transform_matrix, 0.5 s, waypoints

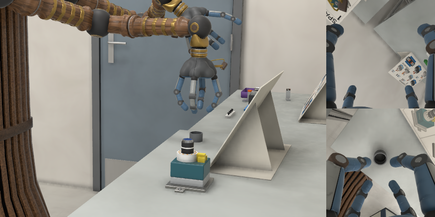R 678 82 976, 0 0 -100, -1 -100 0, 64, tips 0 -42 179, 41 0 179, 0 42 178, -42 0 178. L 707 302 1188, 77 7 -64, -64 -3 -77, 195, tips 0 110 179, 110 0 179, 0 -110 179, -110 0 179. Camera 1080 -1786 1341, -27 94 -19, 96 28 2
right matrix: 1.000 -0.015 -0.001 0.678 -0.015 -1.000 -0.001 0.082 -0.001 0.001 -1.000 0.976; gripper: 0.064; thumb: 0.000 -0.042 0.179; index: 0.041 0.000 0.179; middle: 0.000 0.042 0.178; ring: -0.042 0.000 0.178
left matrix: 0.073 -0.639 0.766 0.707 -0.997 -0.028 0.072 0.302 -0.024 -0.769 -0.639 1.188; gripper: 0.195; thumb: 0.000 0.110 0.179; index: 0.110 0.000 0.179; middle: 0.000 -0.110 0.179; ring: -0.110 0.000 0.179

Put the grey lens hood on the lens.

right matrix: 1.000 -0.015 0.000 0.677 -0.015 -1.000 -0.001 0.082 0.000 0.001 -1.000 0.928; gripper: 0.053; thumb: 0.000 -0.038 0.178; index: 0.037 0.000 0.178; middle: 0.000 0.038 0.177; ring: -0.038 0.000 0.177
